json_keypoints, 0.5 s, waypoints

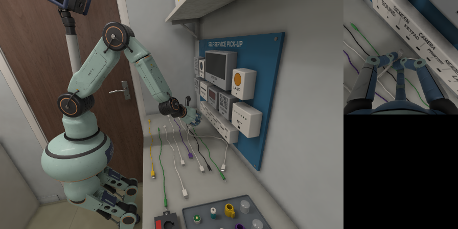R 572 -17 124, 69 41 -59, 42 -90 -14, 7, tips 0 -16 147, -9 -6 129, -7 3 145. Base. Camera 319 -789 539, 12 90 -42, 98 -17 -9
{"arm": {"points": [488.9, -67.0, 195.1, 566.3, -5.2, 126.0, 577.5, -29.3, 122.3], "thumb": [0.0, -15.8, 147.1], "index": [-9.2, -5.7, 128.8], "middle": [-6.8, 3.4, 144.9]}, "base": [0.0, 0.0, 0.000]}

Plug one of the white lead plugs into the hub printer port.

{"arm": {"points": [502.2, -124.2, 191.8, 587.7, -74.3, 122.9, 594.4, -97.0, 119.0], "thumb": [0.0, -13.2, 145.2], "middle": [-5.8, 0.5, 143.7]}, "base": [-0.1, -0.1, 0.000]}
